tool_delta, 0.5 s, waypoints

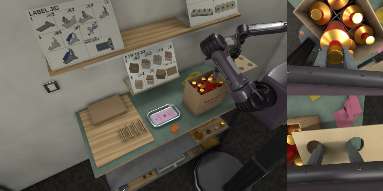R 623 902 1112, 0 100 1, 89 0 46, 49. L 465 864 937, 0 100 0, 31 0 95, 32. Base. Camera 1214, -3 75 67, 100 4 0

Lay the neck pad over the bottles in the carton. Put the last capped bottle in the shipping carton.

R500500500500500500490 L500498571500500500468 B500500500
